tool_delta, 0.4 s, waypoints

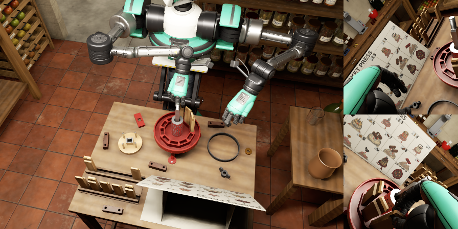R 40 933 740, -3 100 -1, -24 -2 -97, 3, tips 15 36 124, 24 54 125, 6 54 125, -10 43 56, -22 42 51. L 228 871 617, 0 100 -1, 69 1 72, 25, tips 15 -27 125, 24 -67 126, 6 -67 126, -10 -40 66, -22 -39 60. Base. Camera 1146, 0 81 59, 100 0 0

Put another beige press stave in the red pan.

R500500511500500500497t501515495i498494498m499492496r500499500l500500500 L500500500500500500501t500500500i500501500m500500500r500500500l500500500 B500500500
